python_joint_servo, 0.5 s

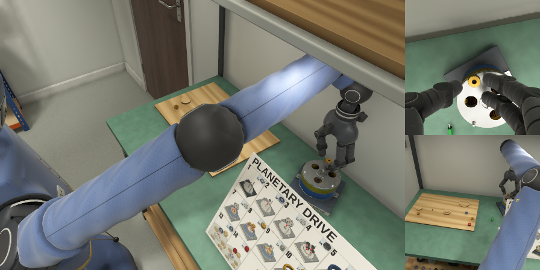R joints 134 22 -147 63 -78 52 -144, 928 -396 115, 0 0 -100, -17 -98 0, 28, tips 0 -26 177, 15 24 178, -15 25 178. Torso joints 340. Base. Camera 293 -747 844, 34 62 -71, 87 -49 -2
arm.servo_j([2.334, 0.377, -2.574, 1.098, -1.356, 0.899, -2.513])
arm.gripper.move(0.028)
arm.move_thumb(0.000, -0.026, 0.177)
arm.move_index(0.015, 0.024, 0.178)
arm.move_middle(-0.015, 0.025, 0.178)
torso.move(0.340)
base.move(0.000, 0.000, 0.000)

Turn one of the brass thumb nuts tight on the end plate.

arm.servo_j([2.332, 0.379, -2.571, 1.094, -1.364, 0.896, -2.955])
arm.move_thumb(0.000, -0.027, 0.177)
